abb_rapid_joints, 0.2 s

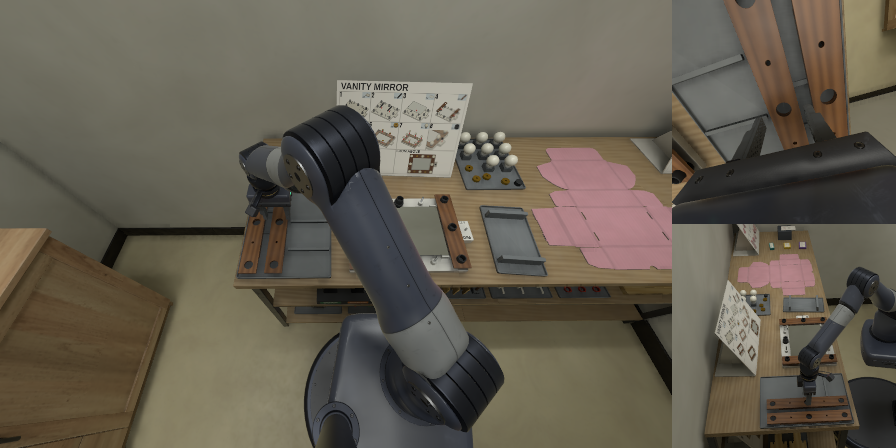R joints -51 55 67 0 57 39, 405 430 862, 0 0 -100, -20 98 0, 57. Torso joints 504. Base. Camera 8 169 1515, 52 10 -85, 20 -98 0
MoveAbsJ [-51.1,55.2,67.2,0.2,57.3,39.4], vmax, fine, tool0;
g_MoveTo 57.0;
Set_torso [503.9];
Set_base [0.0,0.0,0.0];

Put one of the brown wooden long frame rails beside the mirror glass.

MoveAbsJ [-51.1,57.1,67.4,0.1,55.2,39.3], vmax, fine, tool0;
g_MoveTo 67.0;
Set_base [0.1,0.0,0.0];
